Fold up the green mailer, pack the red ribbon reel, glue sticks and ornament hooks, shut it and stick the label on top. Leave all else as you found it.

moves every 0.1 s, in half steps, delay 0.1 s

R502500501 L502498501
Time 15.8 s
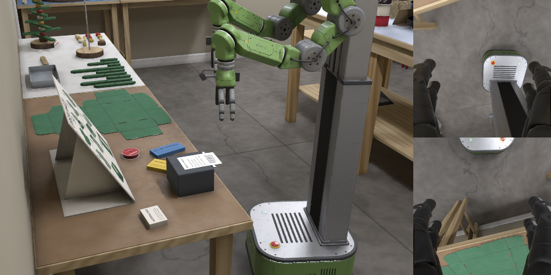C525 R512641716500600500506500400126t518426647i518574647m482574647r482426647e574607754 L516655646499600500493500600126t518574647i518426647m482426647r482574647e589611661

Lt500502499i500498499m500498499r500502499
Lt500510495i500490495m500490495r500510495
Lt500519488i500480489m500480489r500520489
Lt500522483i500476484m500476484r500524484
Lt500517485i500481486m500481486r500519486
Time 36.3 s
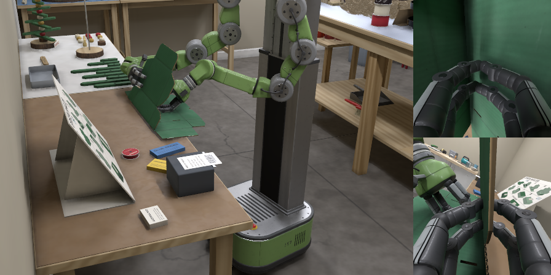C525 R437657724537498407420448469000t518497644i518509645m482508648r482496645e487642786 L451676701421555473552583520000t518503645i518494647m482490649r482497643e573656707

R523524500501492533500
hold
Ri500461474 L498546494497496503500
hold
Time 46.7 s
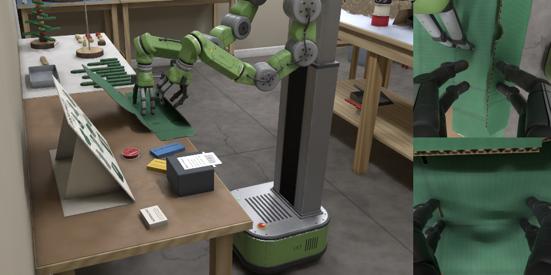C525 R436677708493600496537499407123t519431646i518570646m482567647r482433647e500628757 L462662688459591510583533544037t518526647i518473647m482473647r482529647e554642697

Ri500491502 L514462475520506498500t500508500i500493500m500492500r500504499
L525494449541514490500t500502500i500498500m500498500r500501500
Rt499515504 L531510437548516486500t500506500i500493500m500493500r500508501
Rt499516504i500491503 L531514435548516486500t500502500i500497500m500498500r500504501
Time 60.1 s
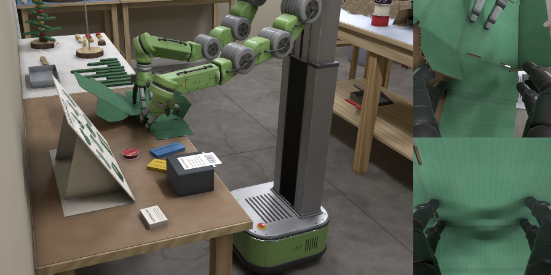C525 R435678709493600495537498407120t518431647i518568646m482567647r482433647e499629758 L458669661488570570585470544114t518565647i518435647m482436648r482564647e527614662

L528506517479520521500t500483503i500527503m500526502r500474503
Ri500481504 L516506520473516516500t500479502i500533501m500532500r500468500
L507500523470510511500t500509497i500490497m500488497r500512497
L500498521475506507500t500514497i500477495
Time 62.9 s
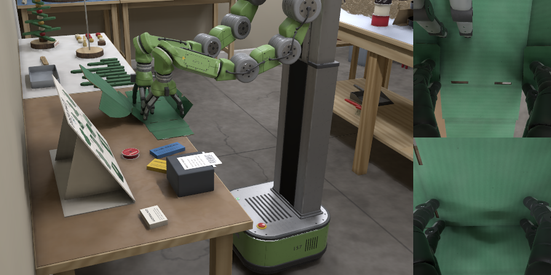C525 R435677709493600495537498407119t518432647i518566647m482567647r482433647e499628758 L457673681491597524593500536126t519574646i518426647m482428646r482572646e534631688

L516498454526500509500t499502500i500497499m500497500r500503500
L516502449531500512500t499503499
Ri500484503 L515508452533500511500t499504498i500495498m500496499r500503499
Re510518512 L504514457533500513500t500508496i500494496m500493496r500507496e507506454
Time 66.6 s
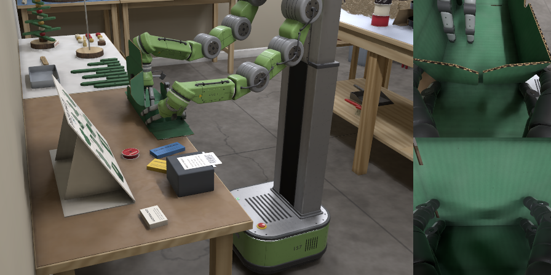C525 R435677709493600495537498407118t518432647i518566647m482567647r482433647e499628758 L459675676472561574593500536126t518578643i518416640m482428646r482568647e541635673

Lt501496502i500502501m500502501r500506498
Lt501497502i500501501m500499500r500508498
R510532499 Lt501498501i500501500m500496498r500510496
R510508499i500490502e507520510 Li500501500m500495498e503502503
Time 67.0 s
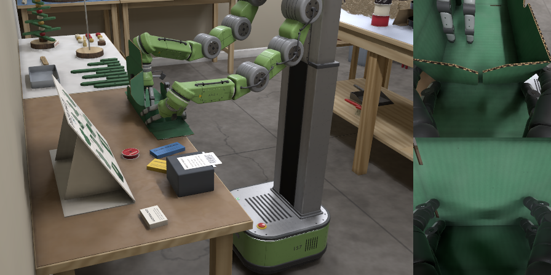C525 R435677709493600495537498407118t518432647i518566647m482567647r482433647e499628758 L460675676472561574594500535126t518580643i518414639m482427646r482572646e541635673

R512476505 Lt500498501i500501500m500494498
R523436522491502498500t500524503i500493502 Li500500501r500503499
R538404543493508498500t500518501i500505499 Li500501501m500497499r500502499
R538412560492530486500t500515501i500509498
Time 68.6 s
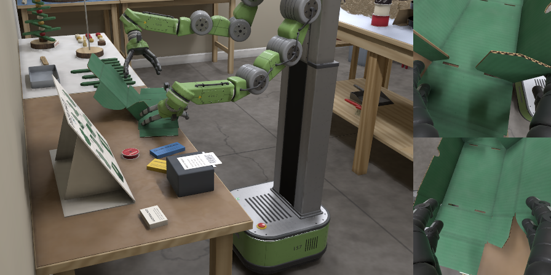C525 R430652741523576440406501465126t519428647i518572647m482572646r482428647e494609788 L459676676472561574593500536126t518586639i518414639m482414639r482586640e542637673

R479508498t500498500i500502500m500502500r500498500 Lt500499501
R486520523t500493497i500507497m500507497r500493497
R487530550t500499500i500501500m500501500r500499500
R496554557t500495497i500506497m500505497r500495497
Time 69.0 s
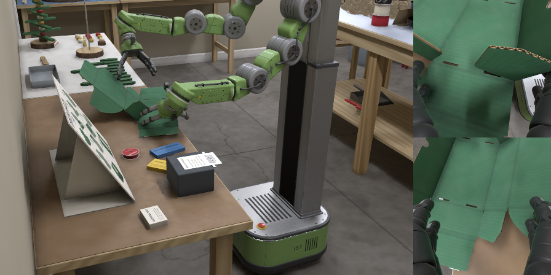C525 R424655744523577440406501465126t519423645i518577645m482577645r482423645e488608788 L459675676472561574593500536126t518585640i518414639m482414639r482586640e542636674

R507572552t500500499i500500499m500501500r500500499
R520576532503500503500t500495496i500505496m500505496r500495496 Lm500501501
R530566510507500504500t500501500i500500499m500499500r500499500
R533548486512500505500t500495498i500506497m500505497r500494497
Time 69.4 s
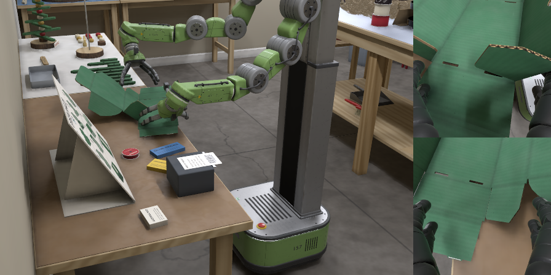C525 R426670753522578441406500465126t519420643i518580643m482580643r482420643e489616793 L459676676472561574593500536126t518585640i518414639m482414639r482586640e542636673

R529526471512500505500t500500501i500500501m500500501r500500501
R523510466509500504500i500499501
R516498470507500502500t500506503i500499500m500497502r500505502
R510494485t500507504m500492504r500509504
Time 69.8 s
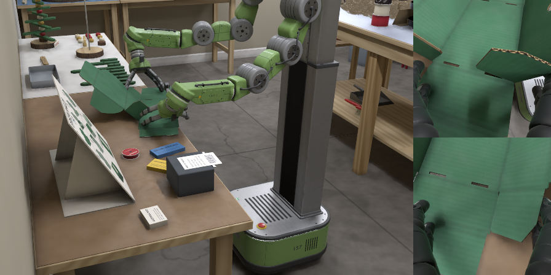C525 R432675747520583447406500465126t519419643i518582642m482581643r482418643e496621789 L459676676472561574593500536126t518585640i518414639m482415640r482586640e542636673

R503490497t500508503m500490503r500511503
R501490504t500509501m500488502r500511502
R502492501t500507501i500501500m500493501r500511501e498504501
Rt500504500m500492500r500511500
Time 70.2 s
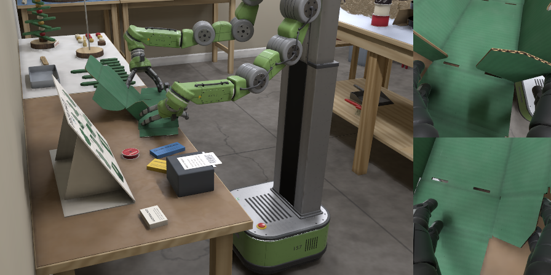C525 R432674746520583448406501465126t519431647i518582642m482568647r482432647e497621788 L459676676472561574593500536126t518585640i518414639m482415640r482586640e542636673

R505500494t500502500m500493500r500506500 Lt501500500
R505498490501500502500t500504500m500489500r500508500
R507498488503500503500t500509500m500490500r500505500
R508498485505500503500t500508500m500503500r500505500
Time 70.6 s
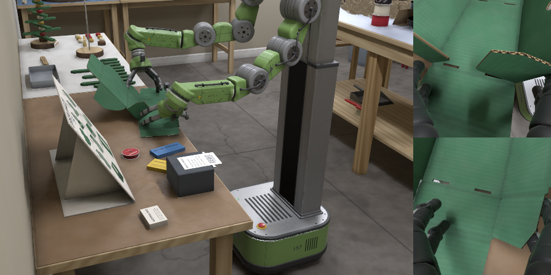C525 R432674745519583448406500465126t519436647i518584641m482559647r482442647e497622788 L459676676472561574593500536126t519586639i518414639m482415640r482586640e542636673

R509500483t500507500r500504500
Rt500505500i500499500 Lt500499500
R503500497t500504500
R502500499502498499500t500500501i500485506m500486501r500512500
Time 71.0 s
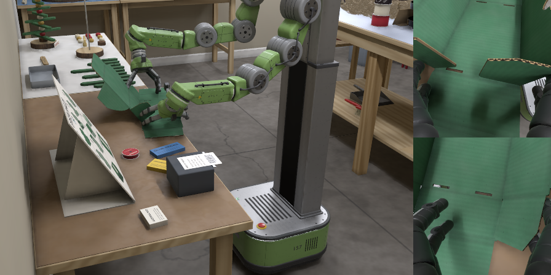C525 R433674742518585450406500466123t519445647i518584641m482563647r482446647e499622786 L459676676472561574594500535126t519586639i518414639m482415640r482586640e542636673

Rt500512502i500467510m500466501r500530498
Rt500526500i500448509m500449495r500546491 Lt499498501
R504500501500500500500t500528498i500448505m500455492r500541489
Rt500519496i500454496m500468487r500530487
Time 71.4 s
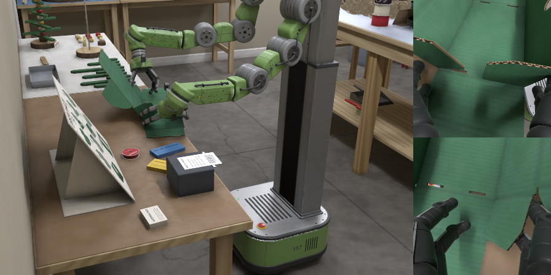C525 R433674742518585450406500465069t519464648i518549650m482524646r482482642e498622786 L459676676472561574594500535126t518586639i518414639m482415640r482586640e541636673

Rt500478499i500511495m500539502r500458506 Lt500497502
R504500499i500523494m500552502r500449507
Ri500532494m500547502r500451505 Lt501497502
Ri500520494m500514498r500482499
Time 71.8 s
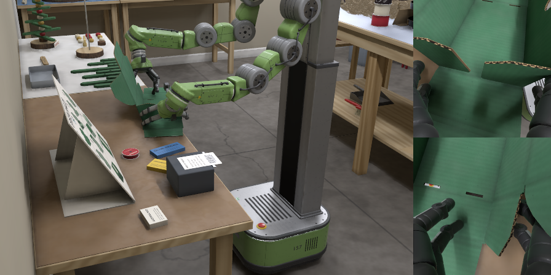C525 R433674742518585450406500466083t519450647i518549647m482551647r482454647e499622786 L459676676472561574594500535126t518584640i518414639m482415640r482586640e541636673

Ri500512496m500497500r500498500 Lt501499501
Ri500505499 Lt501500501
Ri500500501r500503501
Ri500497502
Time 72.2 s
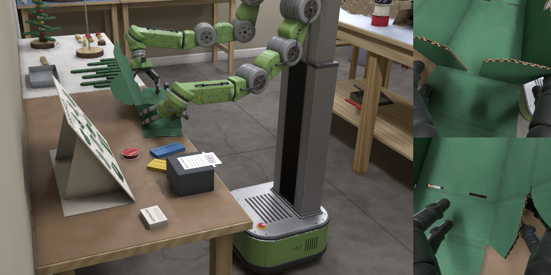C525 R433674742519585450406500465101t519447647i518564642m482554646r482446646e498622786 L459676676472561574593500536126t519584641i518414639m482415640r482586640e542636673

Ri500495502 Lt500500499
Ri500494503
Ri500493503 Lt500501499
Ri500494502
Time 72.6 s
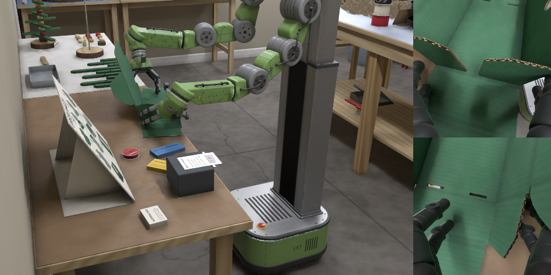C525 R433674742519585450406500465096t519447647i518559645m482554646r482447647e498622786 L459676676472561574593500536126t519585640i518414639m482415640r482586640e542636673

Ri500494501
hold
R500498508t500494500i500504501m500506500r500493500 L507498502m500499500
R493496527t500488500i500513501m500511501r500488500 L516498504t499500500
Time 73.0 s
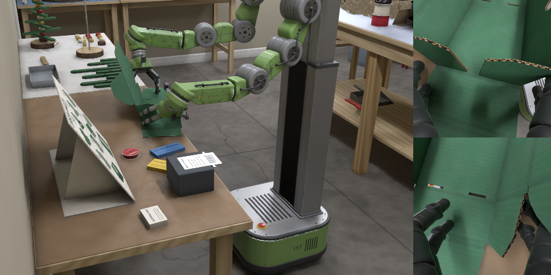C525 R433674742519585450406500465090t519447647i518553647m482554646r482447647e498622786 L459676676472561574593500535126t519586639i518414639m482415640r482586640e542636673

R486494550t500496500i500506500m500504500r500495499 L524496503
R480494568t500495500i500506499m500505500r500494499 L525494501
R478492580t500491500i500508499m500508500r500491500 L522494489t500498501i500504502m500507503r500496502
R480486581t500488500i500511499m500512500r500488500 L518492468t500492504i500512506m500515507r500487506
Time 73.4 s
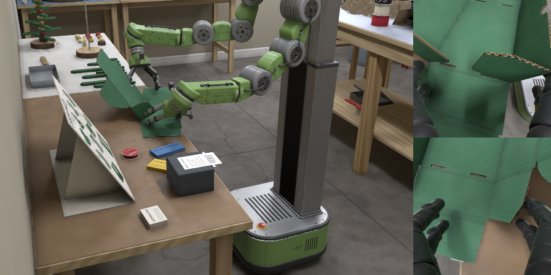C525 R430673754519585450406500465109t519437647i518563647m482562647r482437647e496621790 L464675676471561574593500536126t518586640i518414640m482414640r482586640e545638675

R483468572t500500499i500500499m500501500r500501500 L516476449499504498500t500495503i500505503m500507504r500495503
R489444553t500499500i500501500m500501500r500499500 L515444439493508498500i500503502m500503502r500497502
R495430533t500502500i500498500m500498500r500502500 L515414452480518495500t500495504i500505503m500504502r500495503
R499432519 L516400489465530494500t500491504i500510503m500504502r500490503
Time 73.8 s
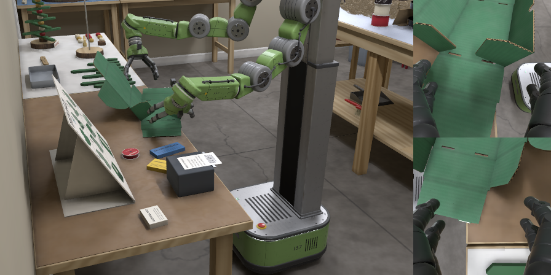C525 R426664768518585450406500466122t519431647i518569646m482569647r482431647e493615796 L467667665475564572595501532126t518580643i518421643m482423645r482579644e544633669

R501450510 L519412536451530496500t500489503i500510502m500508501r500490502
R500476506e492492500 L525444578444516500500t500490501i500507501m500511501r500493501e527476584
Re493504498 L532472603441502505500i500508500m500512500r500492500e554514605
R502498501 L535486613440496509500t500497500i500512500m500512500r500489500e567532607
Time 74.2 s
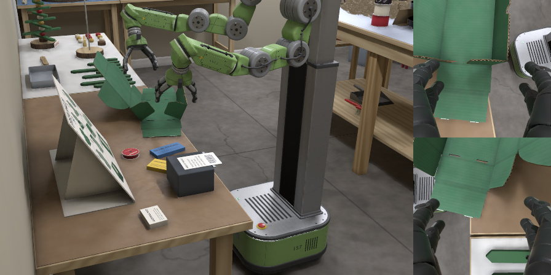C525 R426656770518585450406500465120t519432647i518568647m482568647r482432647e492608798 L471652674485587546598509516119t518567647i518432646m482434647r482567647e544622678

L538492614441494511500t500493500i500512500m500511500r500488500e570532598
L535494613443494513500t500491500i500512500m500512500r500488500e567524587
L528494596451496510500t500491500i500506500m500505500r500495500e553514561
L517494549474498505500t500492500i500506500m500505500r500495500
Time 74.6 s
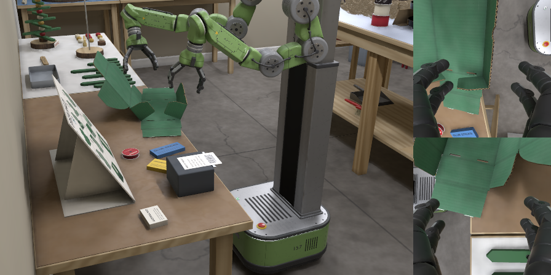C525 R426656770519585450406500465120t519432647i518568647m482568647r482432647e491609798 L479650697474597503596525513095t518558647i518447646m482449647r482553647e560629699

Lt500493500i500504500r500496500
L501502498t501500500i500507500m500506500r500494500
Lt500490500i500522498m500522498r500478498
Lt500499500i500500501m500500499r500499500
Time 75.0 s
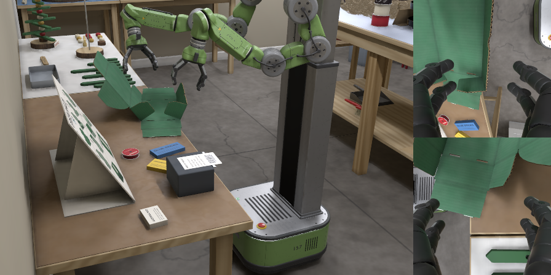C525 R426656770519585450406500465120t519432647i518568647m482568647r482432647e491609797 L480650700473596497595527512082t519552647i518454646m482454647r482547647e563629703

Lt500497499i500494500m500494500
R504496501 L506496500
R504496501 L506496500
Lr500502500
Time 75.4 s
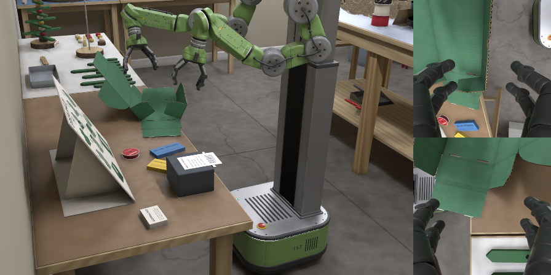C525 R426656770519585450406500465120t519432647i518568647m482568647r482432647e492609797 L480649701473596497596527512079t518548646i518453646m482453647r482547647e564629703

L504500499
hold
Lt500499500i500501500m500501500r500499500
L499508498501502502500t500493500i500507500m500506500r500494500
L497526497501504502500t500488500i500512500m500512500r500488500
L499538496t500488500i500513500m500512500r500488500
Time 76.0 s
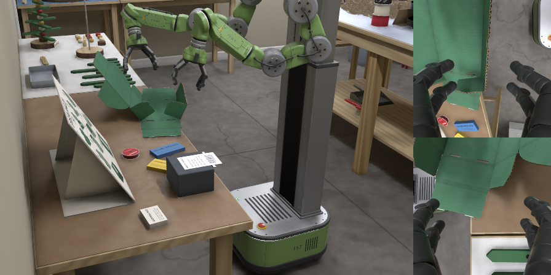C525 R426656770519585450406500465120t519432647i518568647m482568647r482432647e492608798 L480650701473596497596527511076t518546646i518454646m482454647r482546647e564630703

L501544498t500489500i500512500m500512500r500488500
L499546498t500489500i500512500m500512500r500488500
L498548499t500489500i500512500m500512500r500488500
L494542500t500489500i500512500m500512500r500488500
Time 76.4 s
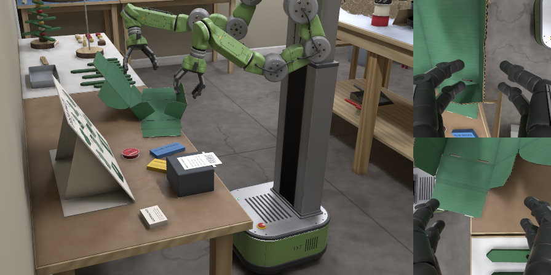C525 R426656770519585450406500465120t519432647i518568647m482568647r482432647e492608798 L479660700473596498596527510046t518530646i518469646m482468647r482532647e566635703

L491532498t500492500r500491500
L493522498m500505500
L496516499t500496500i500504500m500505500r500494500
L500508500t500496500i500504500m500505500r500494500
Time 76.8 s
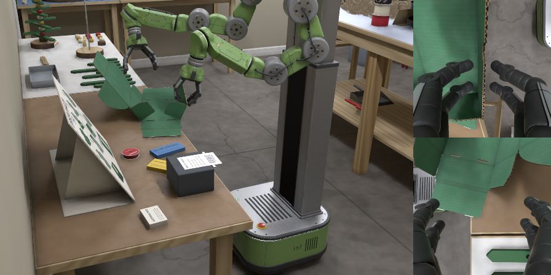C525 R426656770519585450406500465120t519432647i518568647m482568647r482432647e492608798 L477668700473596498596527510023t518519646i518480646m482480647r482520647e566638703

L502502499t500496500i500504500m500505500r500494500
Lt500496500i500504500m500505500r500494500
Lt500496500i500504500m500505500r500494500
Lt500496501i500504501m500505500r500494500
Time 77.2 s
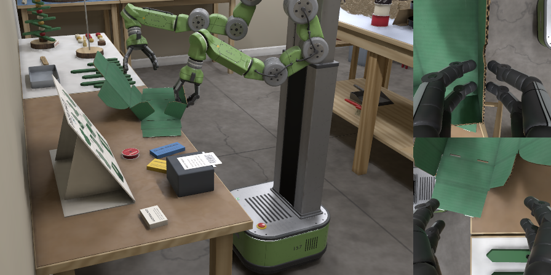C525 R426656770519585450406500465120t519432647i518568647m482568647r482432647e492608798 L477669700473596498596528510014t518514646i518484646m482485647r482513647e566639703

Lt500496501i500504501m500505500r500494500
L499498498500498500500t500495500i500505500m500505500r500494500
L495496497500492500500t500494500i500507500m500506500
L493496498500488500500i500507499m500501499r500499499
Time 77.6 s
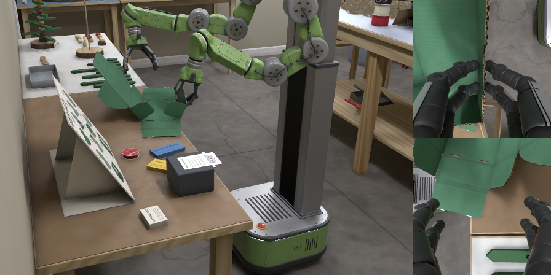C525 R426656770519585450406500465120t519432647i518568647m482568647r482432647e492608798 L477669700473596498596527511004t518509647i518489647m482490647r482507648e565639703

L498496499500486500500t500493497i500510496m500512495r500488495
L500496500499484502500t500481489i500525485m500529483r500472483
L502498499499482502500t500471480i500538472m500541470r500460470
L500498500500482500500t500470479i500540469m500544466r500458467
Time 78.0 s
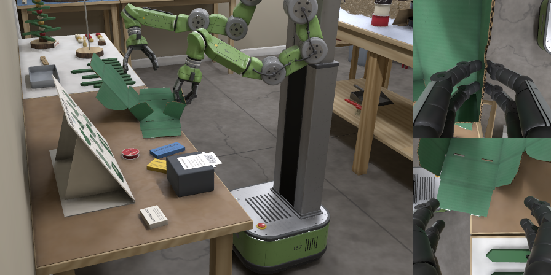C525 R426656770519585450406500465120t519432647i518568647m482568647r482432647e492608798 L475668700473596494594528521000t518507647i518493647m482491647r482505647e564638703

L499498498500482500500m500543467r500459467
L499498498500484500500
L499500498500488500500
L499498498500492500500
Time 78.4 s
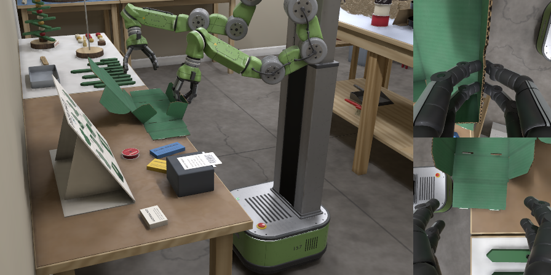C525 R426656770519585450406500465120t519432647i518568647m482568647r482432647e492609798 L475668700474596491590528533000t518505646i518493646m482492646r482504646e563637704

hold
hold
hold
hold
hold
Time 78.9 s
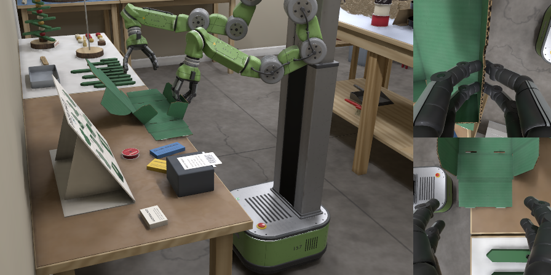C525 R426656770519585450406500465120t519432647i518568647m482568647r482432647e492608798 L474668699474596490589528536000t518505646i518493646m482492646r482504646e563637704

hold
L501500498
hold
L504500499
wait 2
Lt500479487i500530481m500533480r500469480
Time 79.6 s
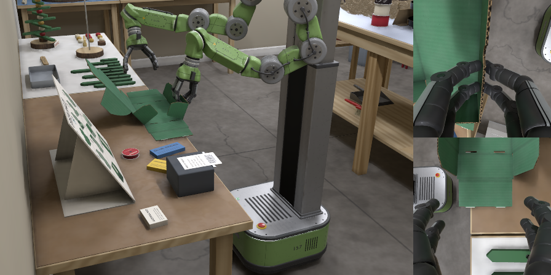C525 R426656770519585450406500465120t519432647i518568647m482568647r482432647e492608798 L475668699474596490589528536000t518506646i518493646m482491647r482504647e563637704

Lt500493497i500510496m500511496r500490496
Lt500501500i500499500m500499500r500501500
Lt500501500i500499500
Lt500501499i500499499m500499499r500501499
Lt500501499i500498499m500498499r500501499
Lt500506500i500494500m500494500r500508500
Lt500508500i500492500m500492500r500511500
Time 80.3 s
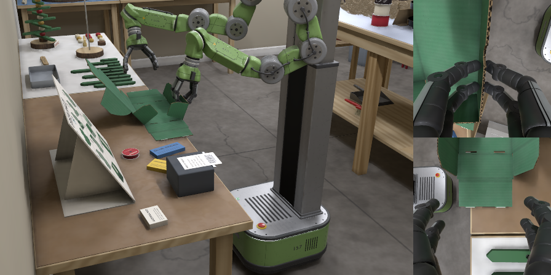C525 R426656770519585450406500465120t519432647i518568647m482568647r482432647e492608798 L475668699474596490589528536003t518509646i518490646m482488646r482507646e563637704

Lt500506500i500495500m500495500r500508500
Li500498500m500499500
Lt500503500i500497500m500498500r500503500
Lt500507500i500493500m500494500r500507500
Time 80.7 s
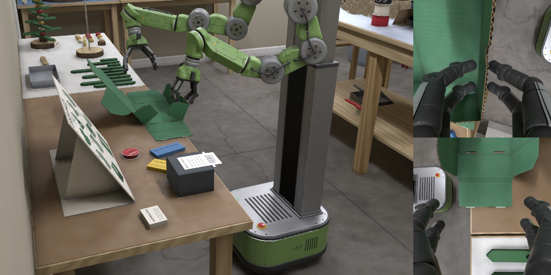C525 R426656770519585450406500465120t519432647i518568647m482568647r482432647e492608798 L475668699474596490589528536016t518516646i518484646m482483647r482516647e563637704

hold
Lm500496500
hold
hold
L502498499t500503500i500497500m500497500r500503500
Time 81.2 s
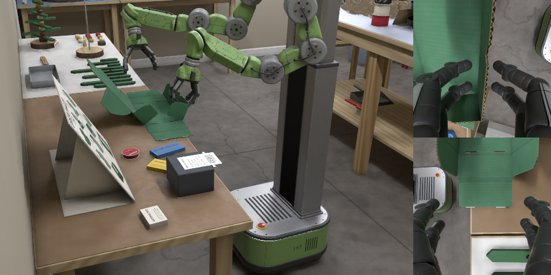C525 R426656770519585450406500465120t519432647i518568647m482568647r482432647e492608798 L475668699474596490589528536029t518523646i518477646m482477647r482523647e563637704

L502496499
L504490501t500503500i500496500m500497500r500503500
L508480500t500506500i500494500m500494500r500506500
R507500496498498501500t500502500i500498500m500498500r500502500 L511468501t500503500i500496500m500496500r500504500
R526510482488492503500t500503501i500493502m500495502r500506502 L509450502t500507500i500492500m500492500r500508500e490484501
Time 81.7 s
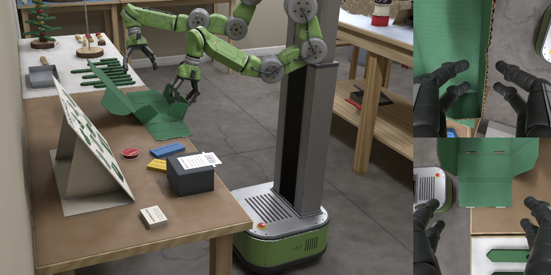C525 R426656770519585450406500465120t519432647i518568647m482568647r482432647e492608798 L475666699474596490589528536038t518527646i518473646m482473647r482527647e563636704

R542520467478486504500t500512502i500481503m500482503r500518503 L502440501499510498500t500503500i500497500m500497500r500503500e477480500
R546528459476484505500t500502499i500499499m500498499r500502499 L482456497496544493500t500508500i500493500m500493500r500507500
R544534458478486504500t500508501i500487501m500487501r500513501 L464480490492580488500t500503500i500497500m500497500r500503500
R536542460483488505500t500496499i500509498m500507498r500492498 L454492486492594486500t500507500i500492500m500492500r500508500
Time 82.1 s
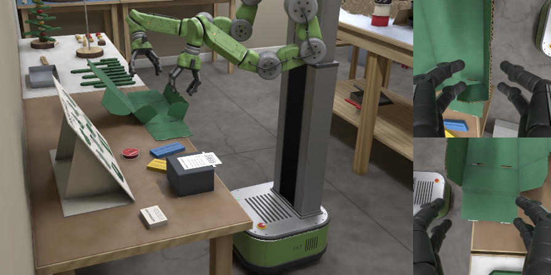C525 R433660764521579442410492458100t519440648i518556649m482557649r482443649e497614797 L474656700475596492594527522051t518533646i518467646m482467647r482533647e558632704

R527546463487488506500 L452490487492596486500t500502500i500497500m500497500r500503500
R522544469491490505500t500495498r500491498 L452488487490596486500t500507500i500492500m500492500r500508500
R518536476493494504500t500498499 L453486489490596486500t500503500i500497500m500497500r500503500
R511520486m500502499 L453486489490596486500t500507500i500493500m500492500r500507500
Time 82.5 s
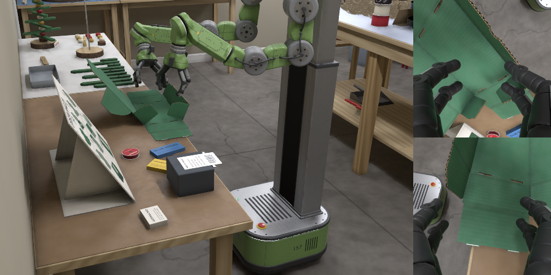C525 R439669756523573436414484451111t519436647i518563647m482563647r482437647e502622795 L463654698484599501586514451063t518539646i518461646m482461647r482539647e544626701

R505504496 L452498487492590488500t500511500i500489500m500489500r500511500
L451534483493566492500t500515500i500484500m500484500r500516500
L455572482497540497500t500517500i500482500m500483500r500518500
L473596487498518501500t500512500m500487500
